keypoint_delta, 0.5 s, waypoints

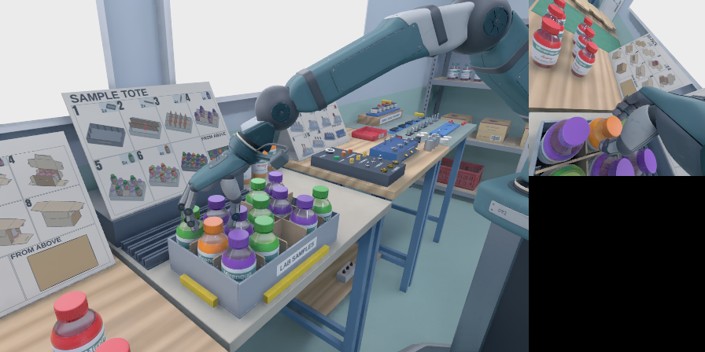R -86 304 522, 0 100 0, -99 0 -14, 50, tips 15 14 125, 22 80 126, 4 80 125. Base. Camera 412, 1 37 93, 100 -3 0

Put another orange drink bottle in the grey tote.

R501456505496499500505499501t500499500i500501500m500500500 B500500500
